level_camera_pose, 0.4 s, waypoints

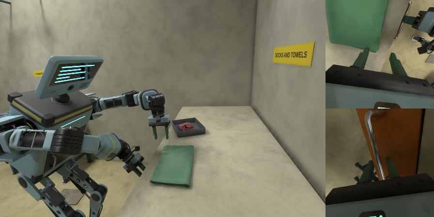R -146 584 745, 62 76 -18, 74 -65 -21, 33. L -43 400 825, 4 100 -1, -97 4 23, 55. Base. Camera 1326, -3 28 96, 100 9 0
R464646436562576482574435479033 L489600456504600499403504523055 B500500500

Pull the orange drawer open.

R466648436562577482574436479012 L492607454505600498403505523055
